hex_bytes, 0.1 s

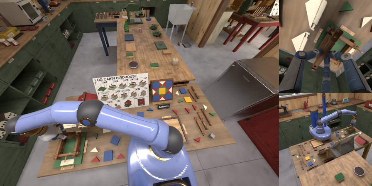R -484 635 119, 1 100 3, 15 3 -99, 9, tips 0 -18 147, 5 9 143, -6 9 143. Base. Head -8 55. Camera 768, 0 82 57, 100 0 0

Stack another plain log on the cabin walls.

7FE7F5836800800800FFF800800800800800800800800800800800800800800
